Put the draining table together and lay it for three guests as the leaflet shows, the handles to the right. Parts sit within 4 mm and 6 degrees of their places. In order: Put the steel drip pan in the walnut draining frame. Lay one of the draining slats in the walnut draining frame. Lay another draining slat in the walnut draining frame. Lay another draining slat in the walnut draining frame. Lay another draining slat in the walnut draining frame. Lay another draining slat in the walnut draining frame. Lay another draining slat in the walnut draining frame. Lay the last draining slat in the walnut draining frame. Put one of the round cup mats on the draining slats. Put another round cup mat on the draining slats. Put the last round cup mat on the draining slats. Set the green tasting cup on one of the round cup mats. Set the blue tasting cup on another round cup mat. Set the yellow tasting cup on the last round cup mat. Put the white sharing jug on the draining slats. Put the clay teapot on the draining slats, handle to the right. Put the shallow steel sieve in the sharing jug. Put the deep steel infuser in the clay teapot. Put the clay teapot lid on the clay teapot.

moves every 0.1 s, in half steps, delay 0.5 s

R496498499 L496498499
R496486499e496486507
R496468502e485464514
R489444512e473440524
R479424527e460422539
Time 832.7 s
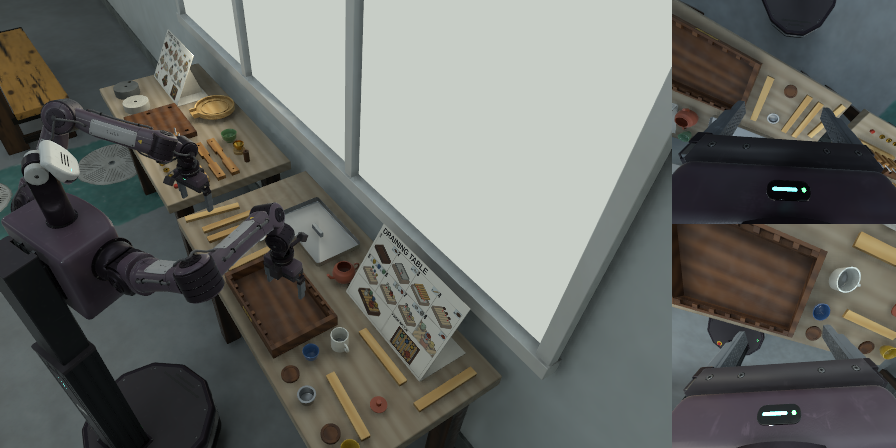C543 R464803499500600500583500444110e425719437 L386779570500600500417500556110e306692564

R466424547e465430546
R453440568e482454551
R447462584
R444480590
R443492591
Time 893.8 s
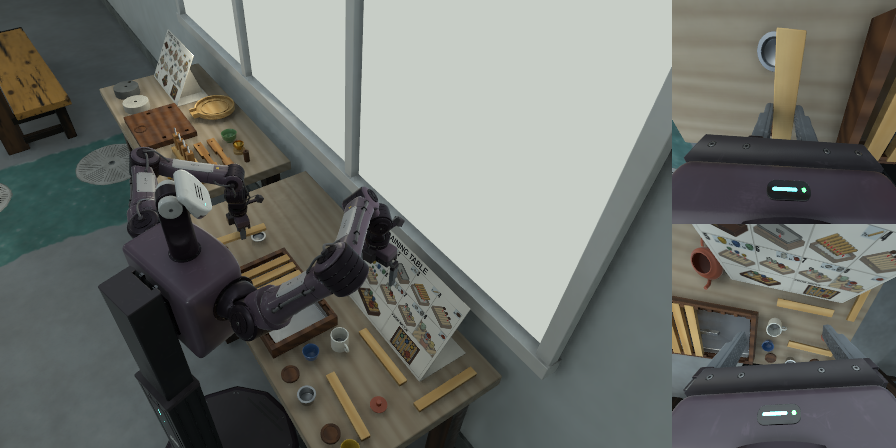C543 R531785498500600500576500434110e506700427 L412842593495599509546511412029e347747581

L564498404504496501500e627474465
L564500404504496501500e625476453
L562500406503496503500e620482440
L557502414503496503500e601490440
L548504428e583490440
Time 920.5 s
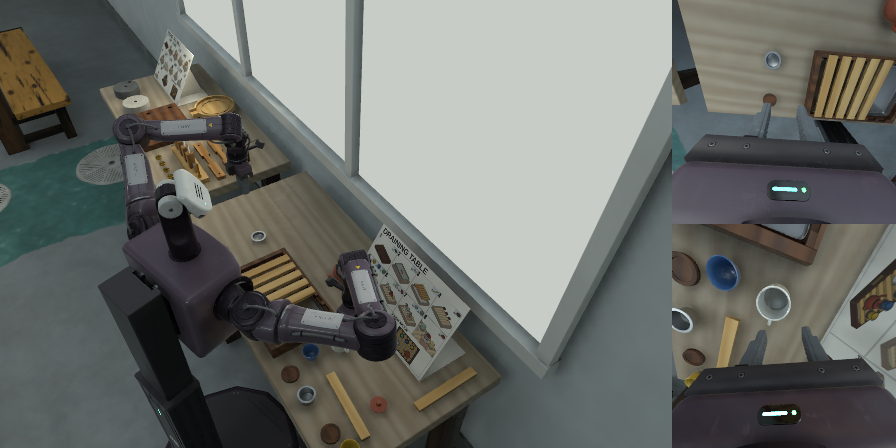C543 R517833483497600498561503579050e525744414 L420785595501600501554500416037e350709568

R586498448500566500500
R582498453499566499500
R575498454499566499500
R568498459500566500500e505494515
R566498462500566500500e508488518
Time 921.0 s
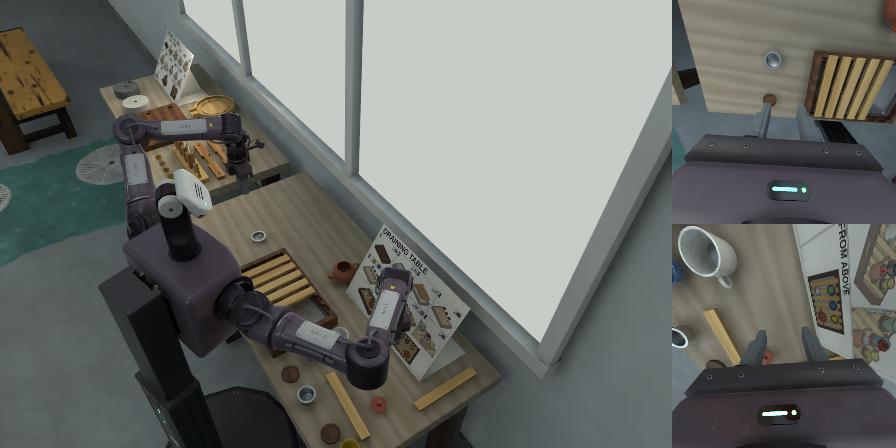C543 R543833467495600499596505527050e520749401 L420785595500600501554500416037e350709568

R559498467500566500500
R551502470500566500500
R546510472500560500500
R539520474500550500500
R524544482501528499500
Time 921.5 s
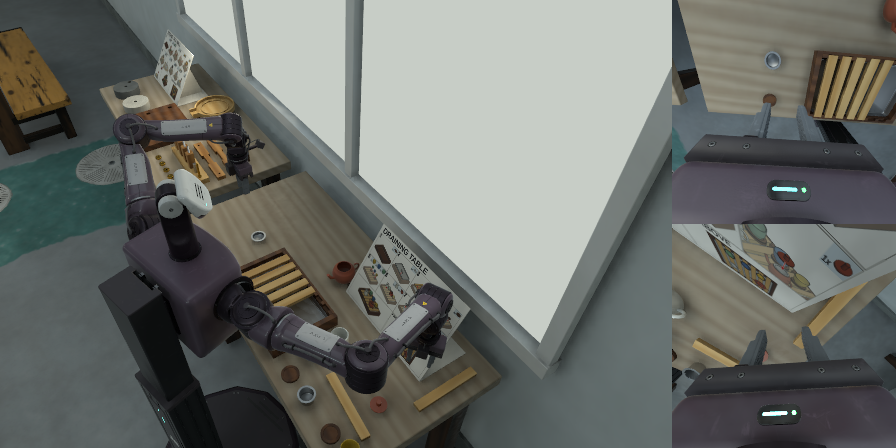C543 R566834454494600502593506464050e520750401 L420785595500600501554500416037e350709568

R512566489501510499500
R502560494
R499542499
R496526499
R496514499
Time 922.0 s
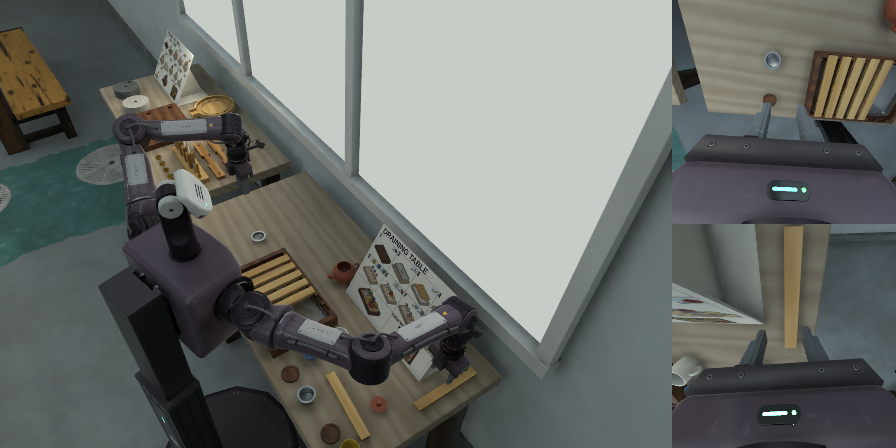C543 R580836446495600505557507418050e522749405 L420785595500600501554500416037e350709568

R497504500
hold
hold
hold
hold
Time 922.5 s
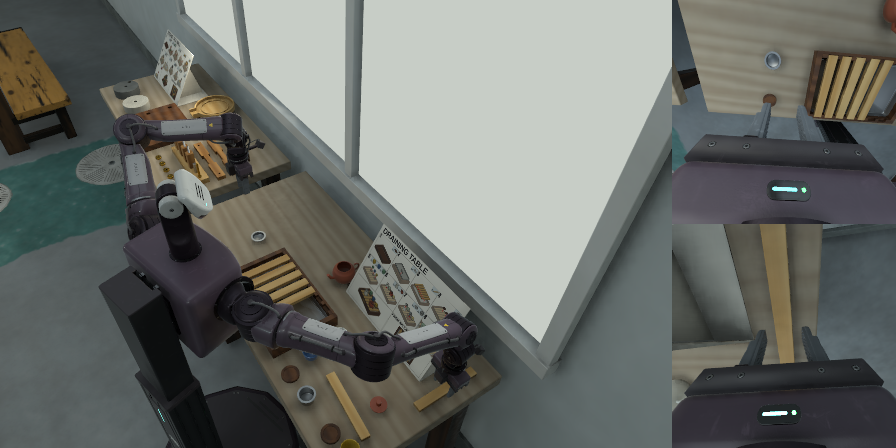C543 R582850444496600506553507416050e523753409 L420785595500600501554500416037e350709568

R494496500
R493496502
hold
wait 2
R499508501
R499520504
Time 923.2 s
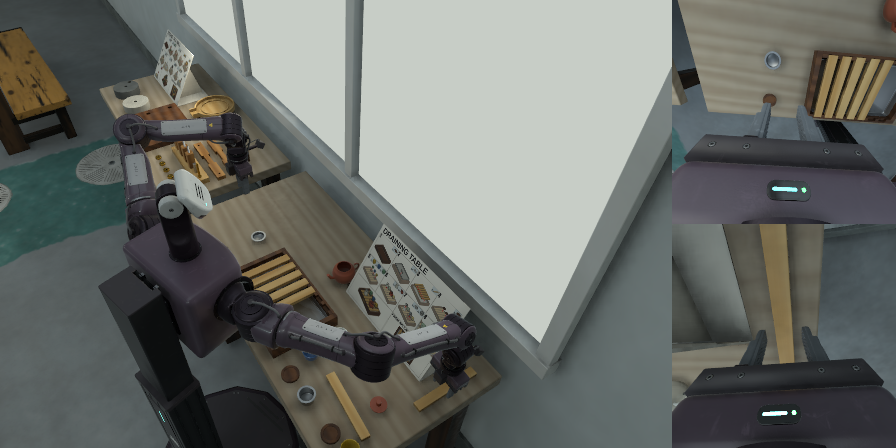C543 R582851444496600506553507416050e523753409 L420785595500600501554500416037e350709568

R499528504
R499528501499500499500
R497522500
R497514500
hold
R499500499
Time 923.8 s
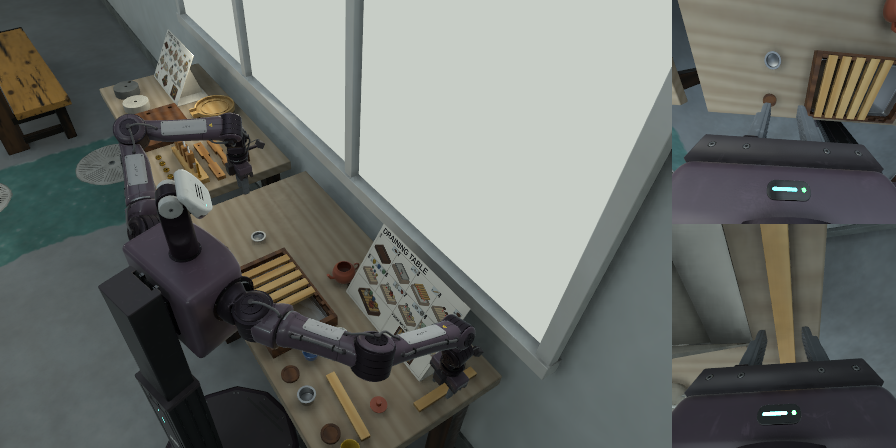C543 R582854445496600506554507416050e524754410 L420785595500600501554500416037e350709568

R499498499500500500460
R496498499500500500460
R496498499500500500460
hold
R497498500500500500460
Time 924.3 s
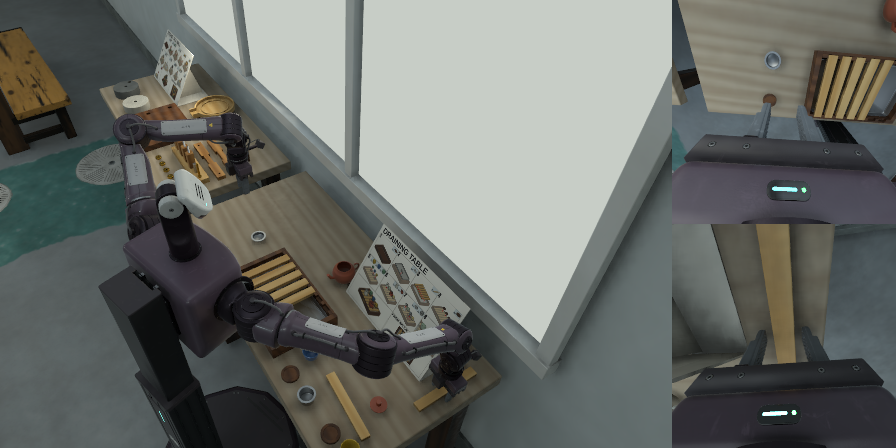C543 R582859445496600505554507416050e525756412 L420785595500600501554500416037e350709568

R497498500500500500470
hold
hold
hold
hold
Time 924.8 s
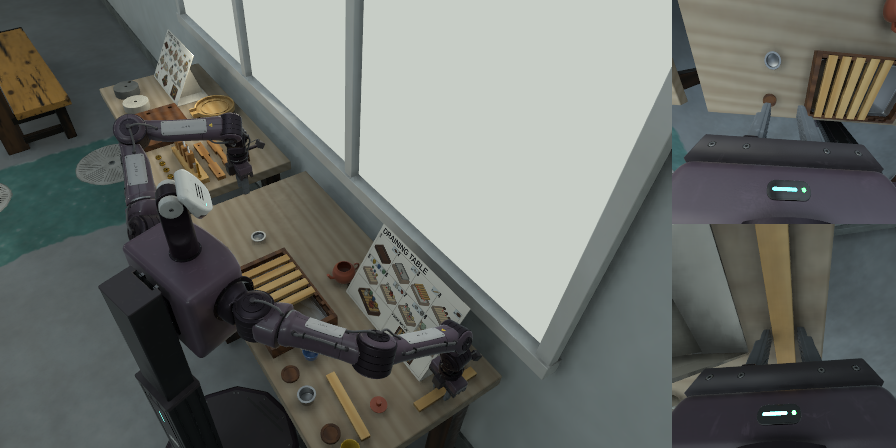C543 R582859445496600506554507416031e525756412 L420785595500600501554500416037e350709568

R497472500
R497446500
R497422500e496470486
R496412499e495472488
R496428499
R496454499
R499478501
R499492501
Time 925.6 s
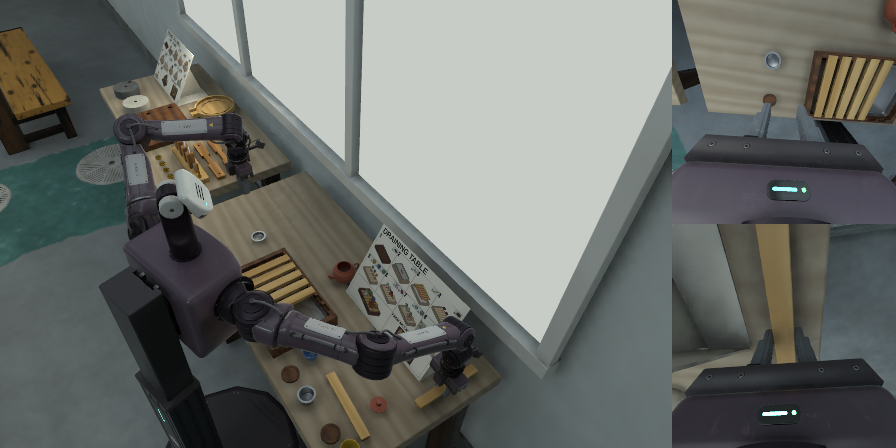C543 R583854445496600506554507416029e524754410 L420785595500600501554500416037e350709568

hold
hold
hold
B499504494
B497510483
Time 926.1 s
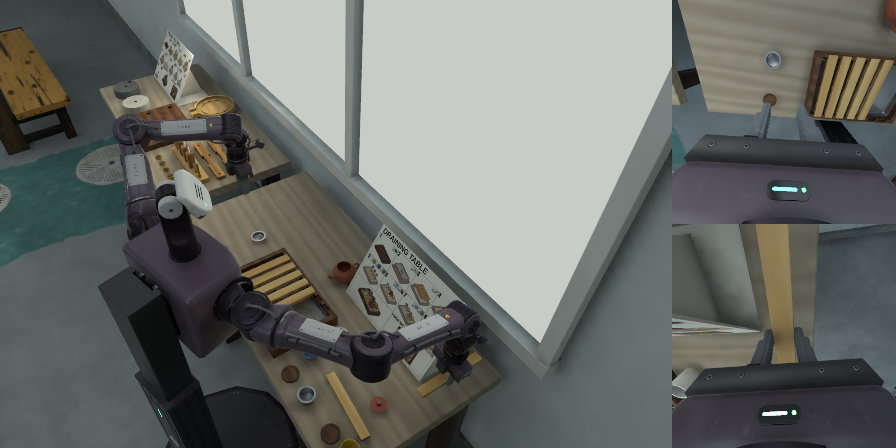C543 R582839445496600506554507416029e523750407 L420785595500600501554500416037e350709567

B496518470
R493494499 B494524458
B493530449
B492535440
B492539433
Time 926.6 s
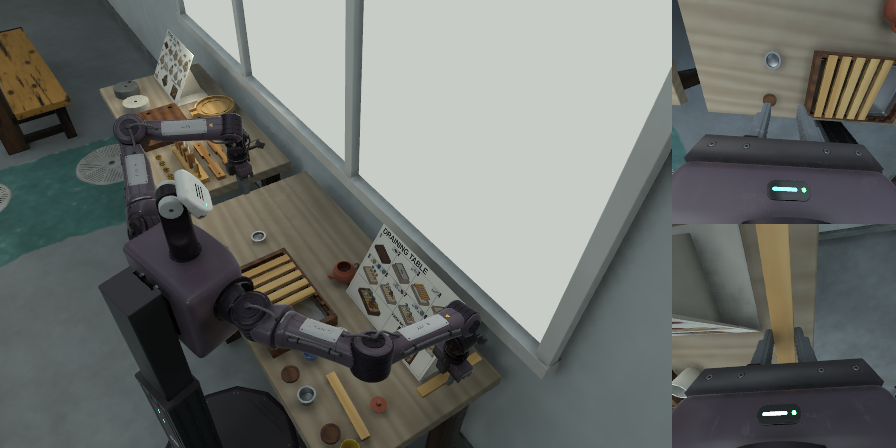C543 R582839445496600506553507416029e522750406 L420785595500600501554500416037e350709568

L499500501499500501500 B491542428
B491544426
B491544425
B491544425
B491542429
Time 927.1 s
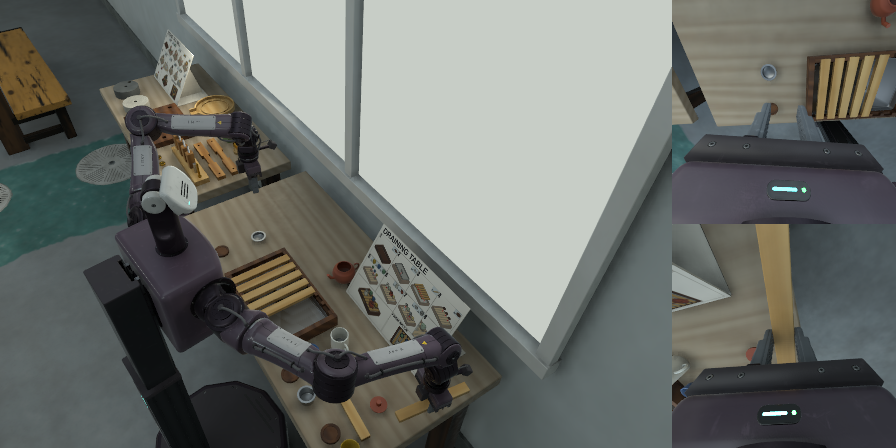C543 R564838421497600506538507408029e498750393 L430785597501600501539500408037e356709582

B492538435
B493534442
B494529450
B495523460
B496516471
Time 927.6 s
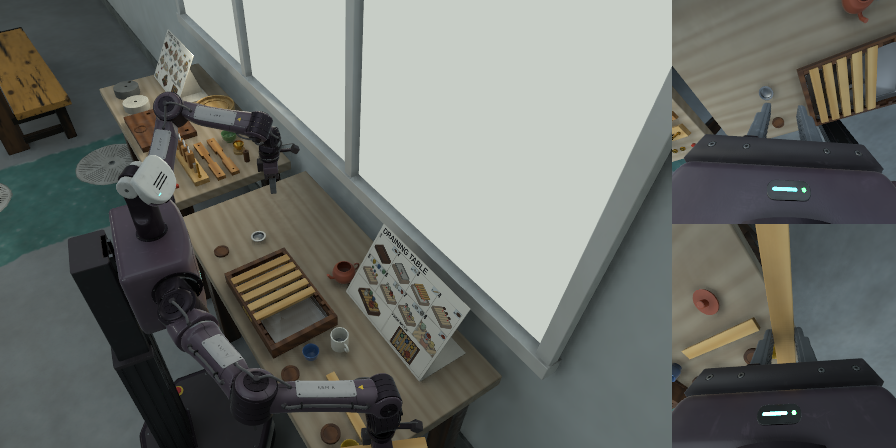C543 R530838392499600507513507401029e455750382 L446785597500600500514500401037e373709602

B497509484
hold
hold
hold
hold
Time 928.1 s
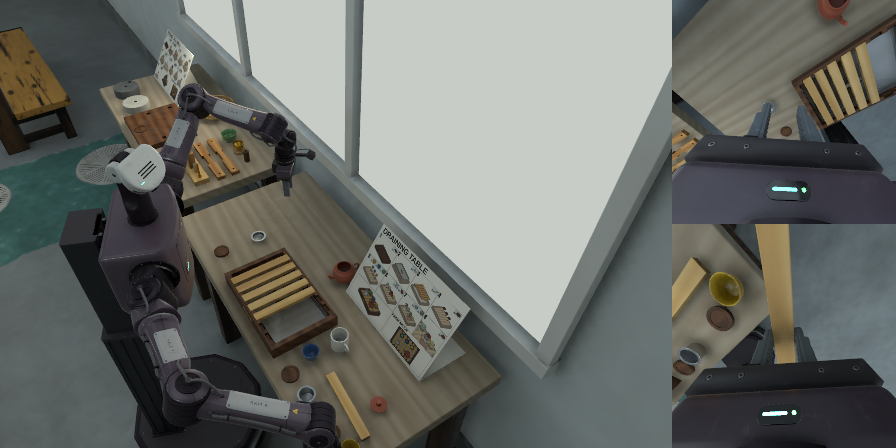C543 R493838374500600507489507401029e423750381 L460785593500600500490500401037e389709614

hold
hold
hold
hold
hold
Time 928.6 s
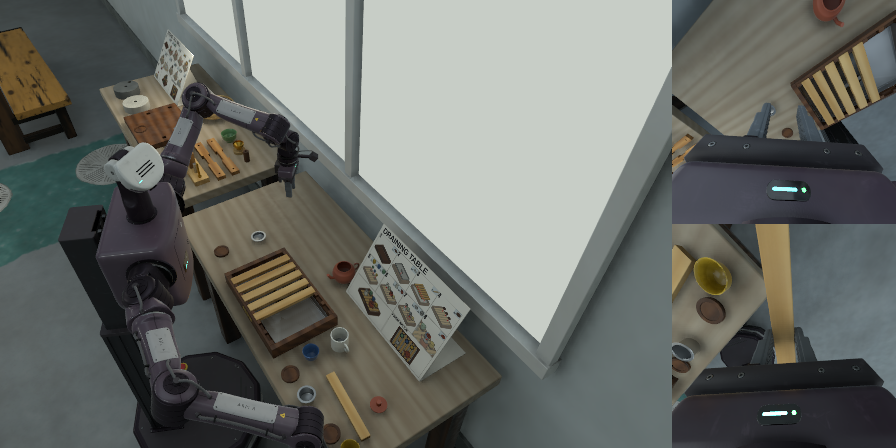C543 R489839372500600507487507401029e418750382 L461785592500600500487500401037e391709615

R494490519499498499500
R490484542497494500500
R484482572497488500500
R482486596496484499500
R480490607494484500500
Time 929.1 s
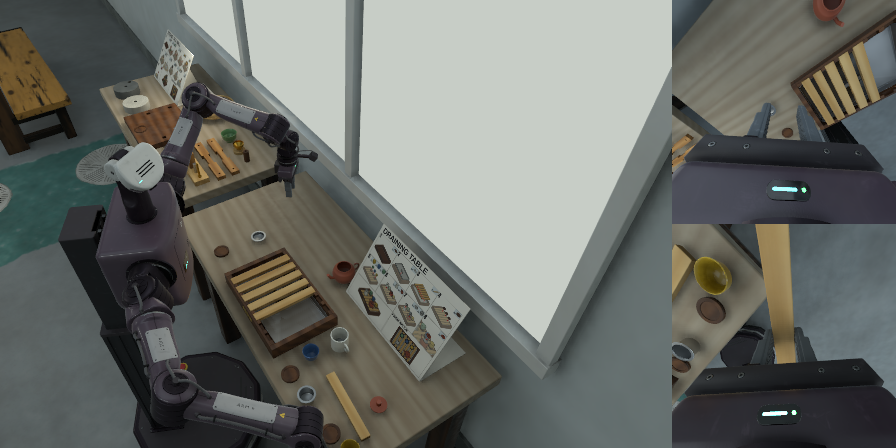C543 R489838373500600507487507401029e418750382 L461785592500600500487500401037e390709615

R480492610496484502500
R478494612497482500500
R478496612496482499500e526490513
R478496612496482499500e535486518
R478496612496482499500e547482528
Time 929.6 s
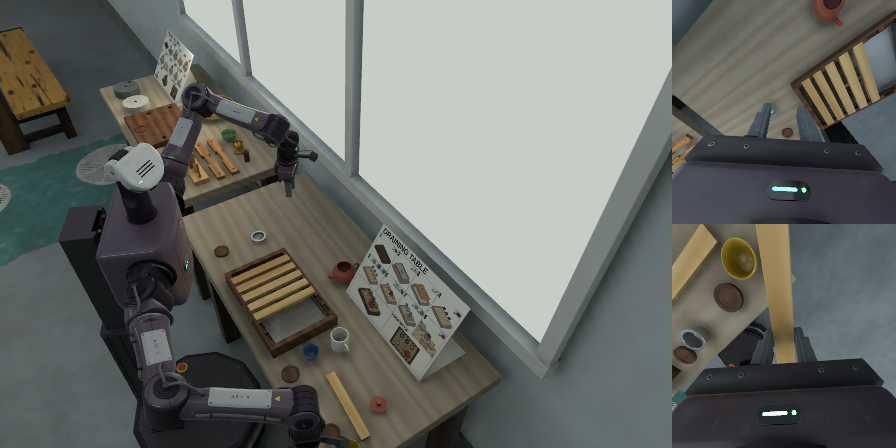C543 R486836387500600504495504400029e414750380 L461785592500600500487500401037e390709615

R480496613496482499500
R481496612496482499500e562476544
R478498612496482499500e565472550
R478500609497482497500e568476563
R480502610497482497500e568476571
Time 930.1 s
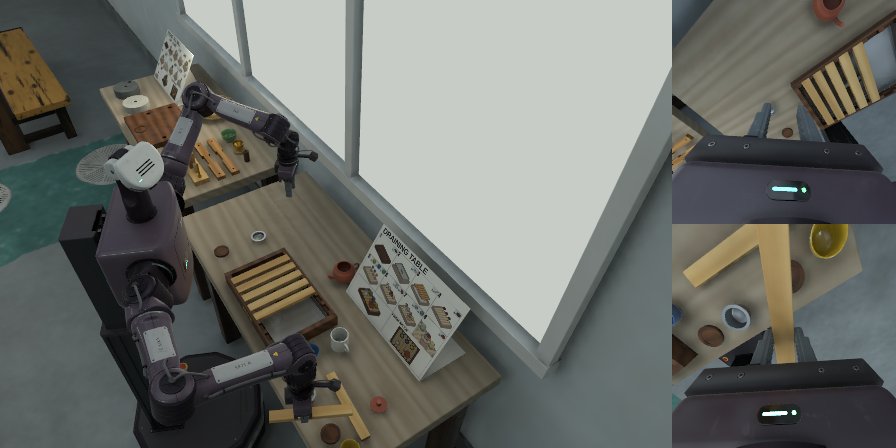C543 R481835417500600499511499401029e419748382 L461785592500600500487500401037e391708616

R480500610496482499500e569472585
R480502613496482499500e567474597
R480504610497484497500
R480508610497484497500
R481512606496482496500
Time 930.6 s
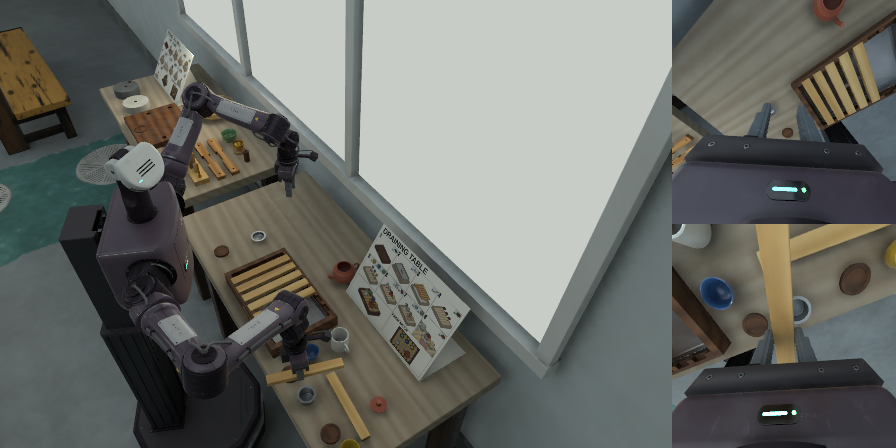C543 R475835448502600494528494404029e435742395 L461785592500600500487500401037e390709615

R482514593497484497500e533506599
R485516577499488499500
R489518552500492497500
R493518529500494497500
R497514513
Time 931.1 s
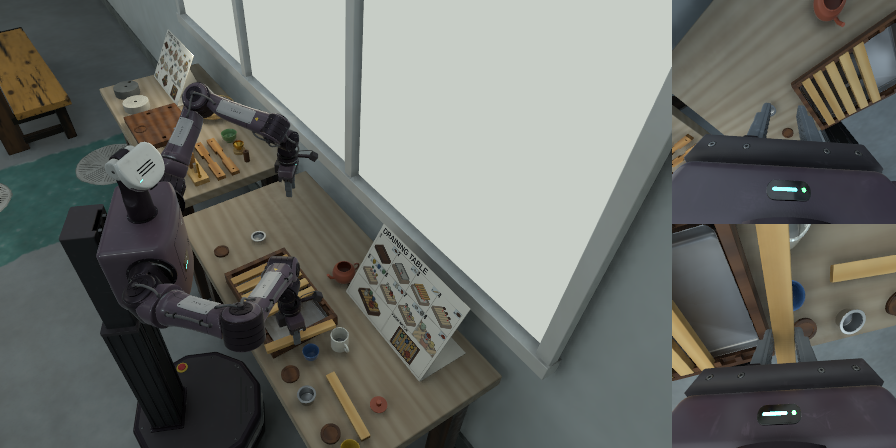C543 R471836476505599491542490410029e452737420 L461785593500600500487500401037e390709615

R499510504
hold
hold
hold
hold
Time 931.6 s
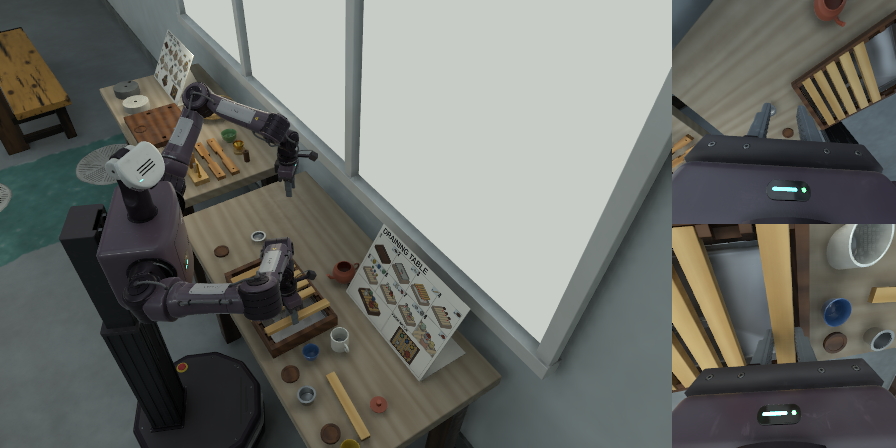C543 R467842498509599489552486416029e458740440 L461785593500600500487500401037e390709615

hold
R498500493
hold
R498500496
hold
hold
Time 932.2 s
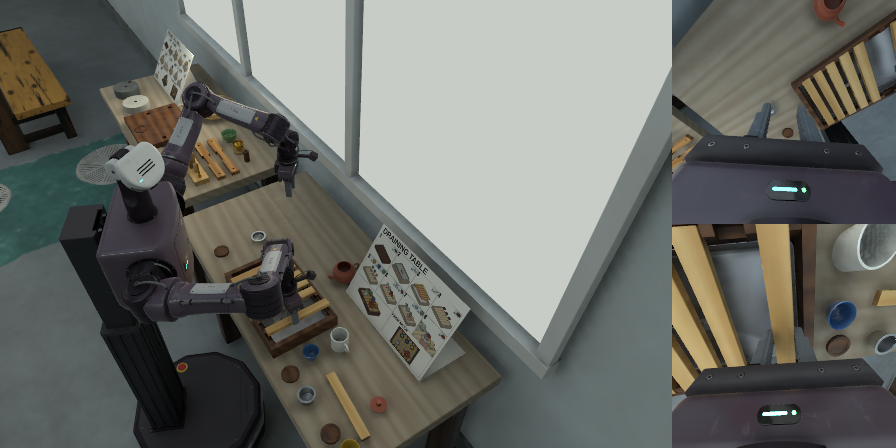C543 R467843499509599489553486416029e458741441 L461785593500600500487500401037e390709616

hold
R500504497
R500508497501498499500
R497510497
R497510497
R499510499501500499500
R499508499
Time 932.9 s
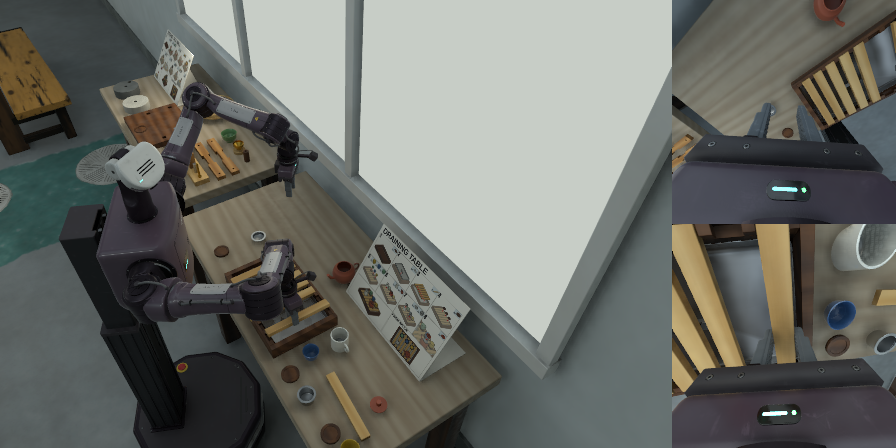C543 R467843498509599489553486416029e458741441 L461785593500600500487500401037e390709616

R496504496
R494500495
R494502495499500501500
R496504499497500503500
R494504500499500504500
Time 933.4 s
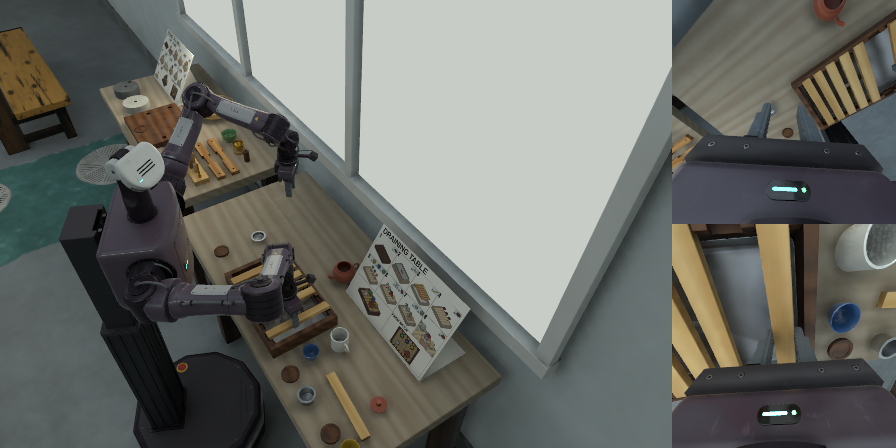C543 R467847498510599490553486417029e458743441 L461785593500600500487500401037e390709616

R495502503503500503500
R496504502512500505500
R497506500518500510500
R497506500521500513500
R500508500519500512500e493510459
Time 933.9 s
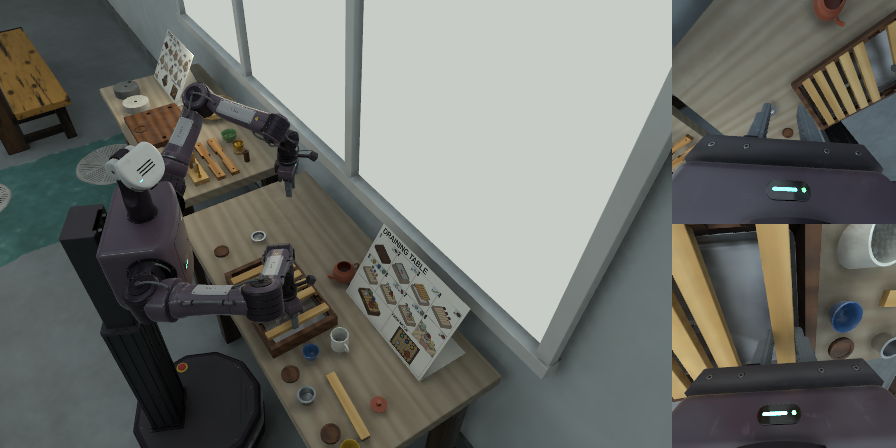C543 R466848498508599488554486417029e458744442 L461785593500600500487500401037e390709616

R500506500512500508500e496504475
R499504499507500504500
hold
hold
hold
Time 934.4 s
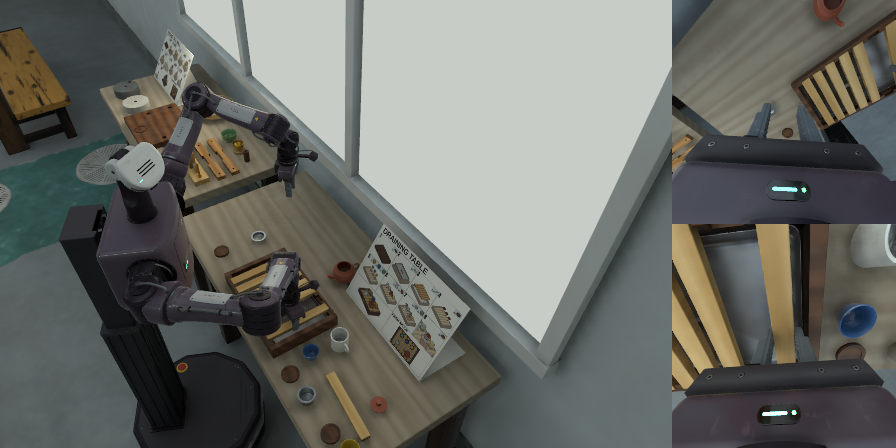C543 R466849498500600501554501416029e457746434 L461785592500600500487500401037e390709616

R499498499
hold
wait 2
R499500499500500500514
R499500499500500500508
hold
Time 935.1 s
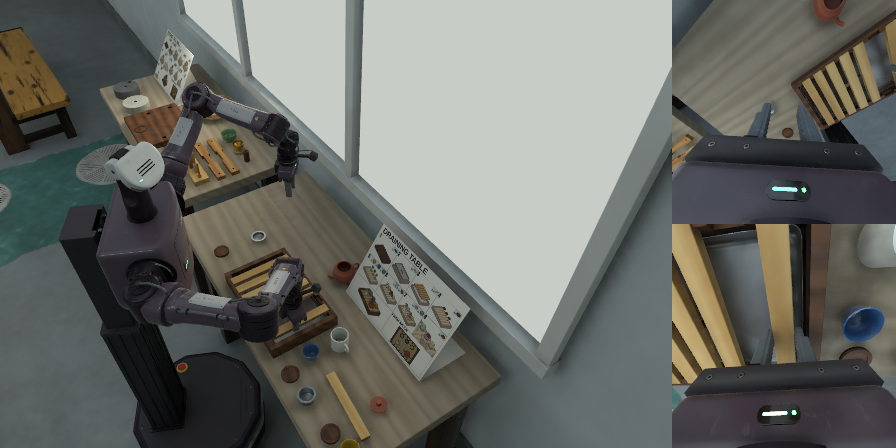C543 R466850498497600506554507416029e457747430 L461785593500600500487500401037e390709616

hold
hold
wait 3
R499482499
R500468494
R507472483500492500500
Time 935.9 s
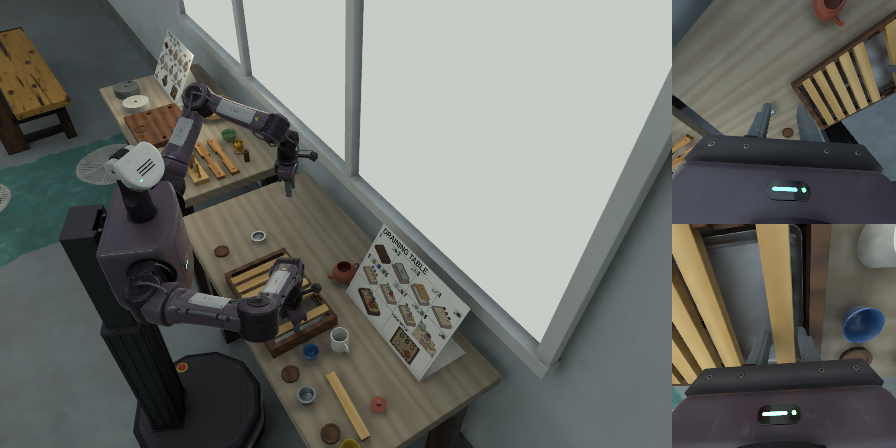C543 R466850499496600505554507416037e457747430 L461785593500600500487500401037e390709616

R519482466500480500500
R539490438499464499500
R554496415499450499513e484480464
R562498403499442499500e481474461
R563498398500438497500e481478467
R565500400498438496500e484498467
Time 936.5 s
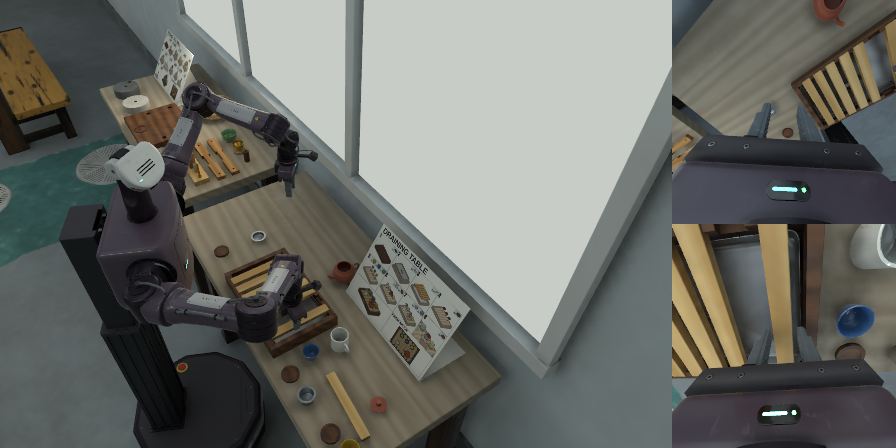C543 R467845497496600505556506418037e456744428 L461785593500600500487500401037e390709616

R565500400498438496500e487520467
R562502400497438497500e488520471
R563502401498438496500e490518478
R565506403500438497500e496520489
R562510403500440497500e500522494
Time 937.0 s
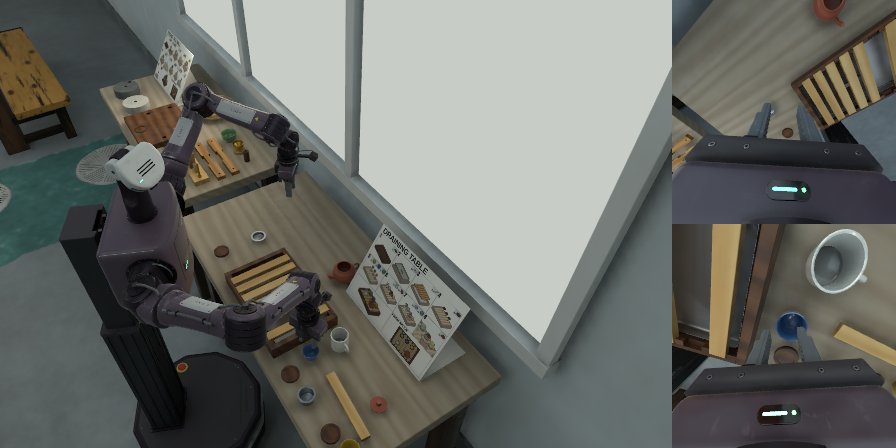C543 R480844478496600503585505447037e451739417 L461785592500600500487500401037e390709616

R556514413500446497500e504524501
R547516426500454497500e507524507
R534518450500466497500
R519520469500478497500
R509514487
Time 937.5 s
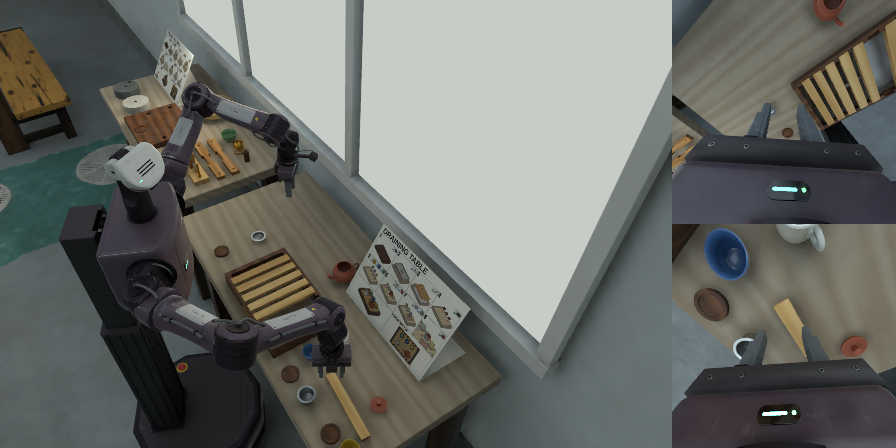C543 R499845450498600501600502503050e447743409 L461785592500600500487500401037e390709616

R501510496499496499500
hold
R497500500
hold
hold
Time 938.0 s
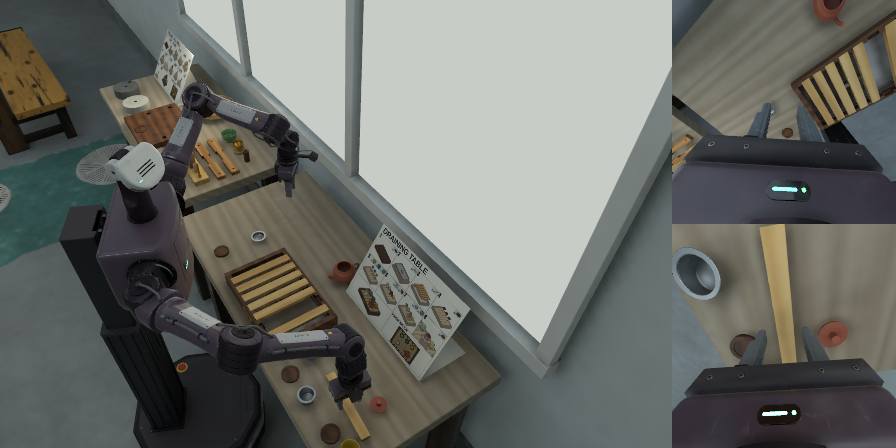C543 R512850431499600501590501544050e448748410 L461785592500600500487500401037e390709616

hold
hold
R497498503
hold
R497498503
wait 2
R497508500
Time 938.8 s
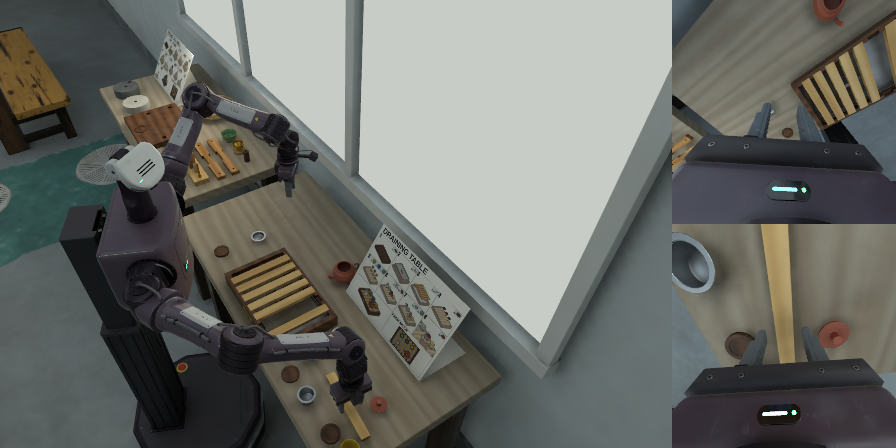C543 R513852429500600500588500547050e449749410 L461785592500600500487500401037e390709616

R497520500
R497526500
R496526499
R497520500
R497514500
R497506500
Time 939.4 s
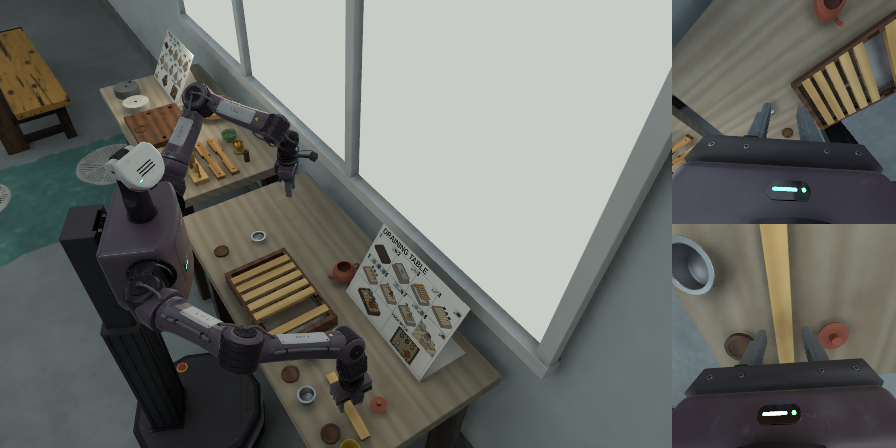C543 R513853430500600500588500547050e449750411 L461785592500600500487500401037e390709616

R497502500
hold
R497498500501500499460
R497498500501500499460
R497498500500500500460
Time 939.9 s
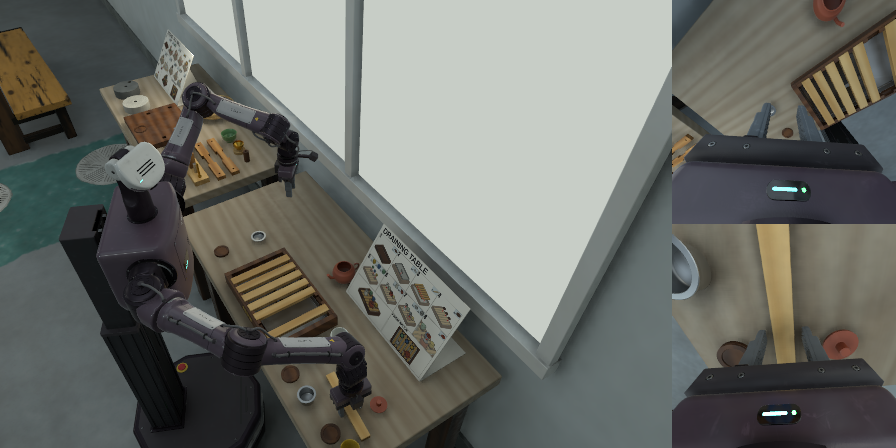C543 R513859430499600500588500547050e450753412 L461785592500600500487500401037e390709616

hold
hold
hold
hold
R497498500500500500460
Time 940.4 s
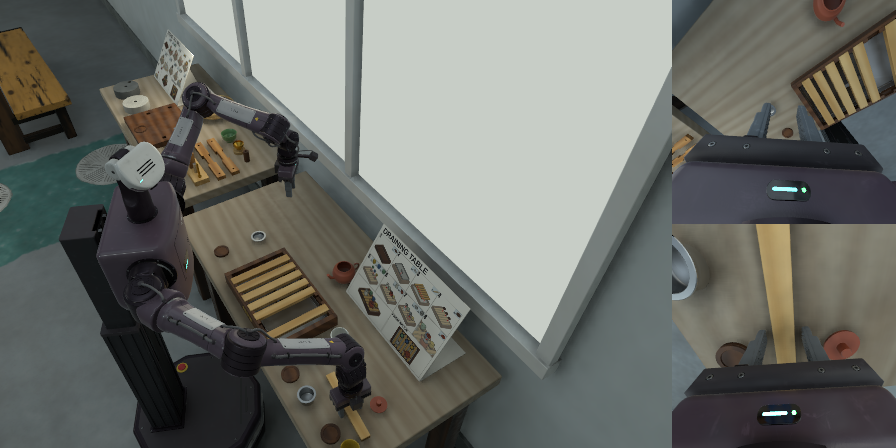C543 R513860430500600500588500547050e449753411 L461785592500600500487500401037e390709616

R497498500500500500470
hold
hold
hold
hold
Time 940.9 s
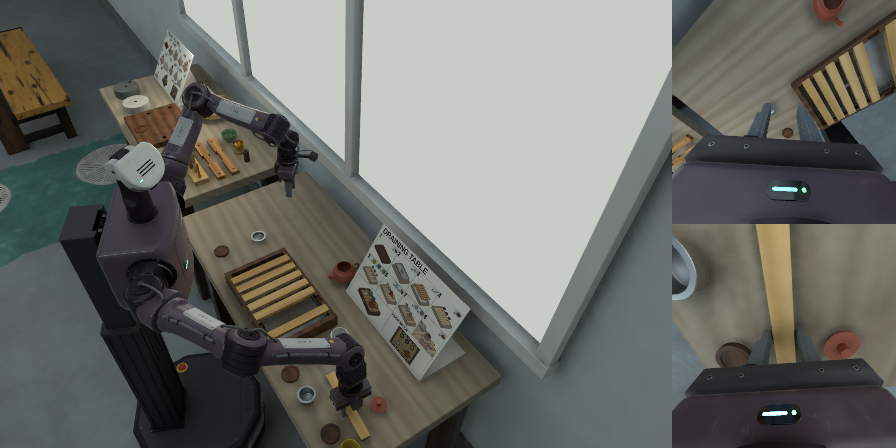C543 R513860430500600500588500547030e450753412 L461785592500600500487500401037e390709616

hold
R497478503
R492456509500496500500e497486492
R481436531499482501500e495476490
R466430553497470503500
R458436575498458506500
R448454585496450507500
R446470594495446506500e518468540
R445478598495446506500e521472548
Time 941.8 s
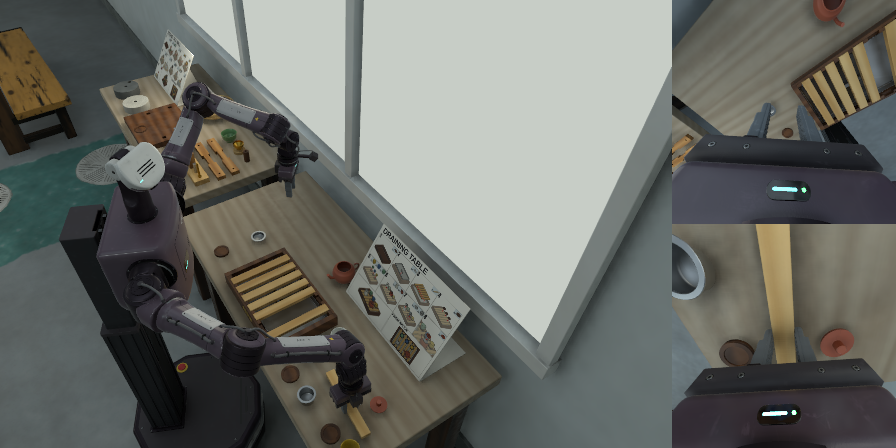C543 R513855431500600500588500548029e449751410 L461785592500600500487500401037e390709616

R443486597495444506500e521480551
R443490597496444504500e523484561
R443496597495444503500
R445498595495444503500
R445500595493444502500
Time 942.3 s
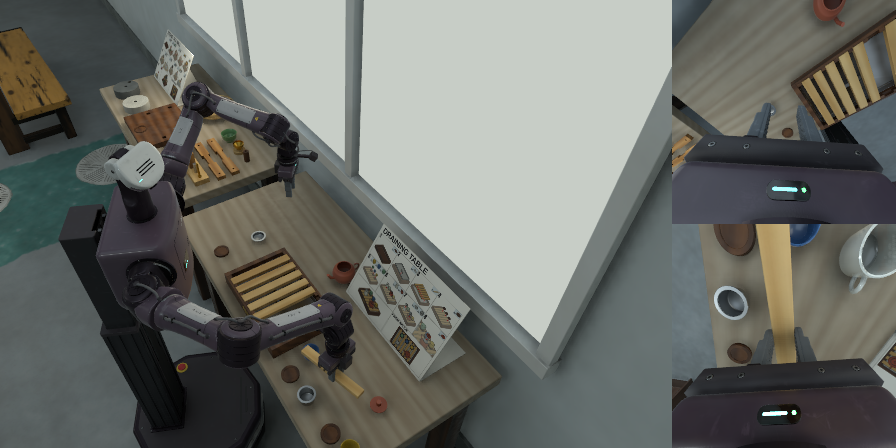C543 R501841451497600496561505579029e449742413 L461785592500600500487500401037e390709616

R446500597493444502500
R446502597493444502500
R449504594494446500500e504492597
R454506582496452499500e498494592
R462508567496460499500e496504577
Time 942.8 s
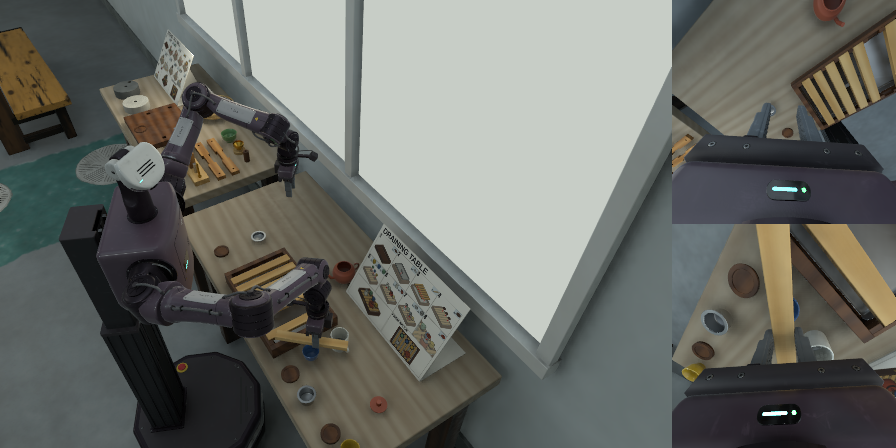C543 R486839478497599488511512599029e455738429 L461785592500600500487500401037e390709615

R473510548499472499500
R482510529499482499500
R490508515500488500500
R495506506
hold
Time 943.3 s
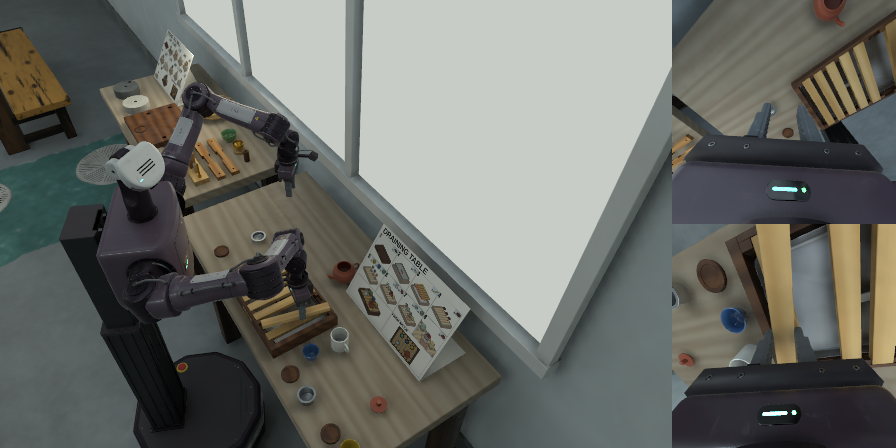C543 R473840502504598482465518592029e457736454 L461785593500600500487500401037e390709616

R499500499
hold
R499498499499500499500
hold
R497498497
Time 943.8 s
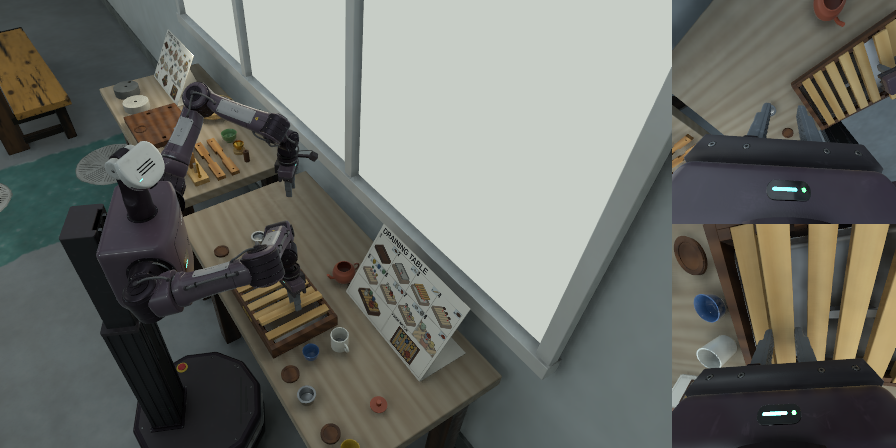C543 R468843512508598481446521582029e456737463 L461785593500600500487500401037e390708615

hold
R498502496
R498508496
R497510495
R496510496
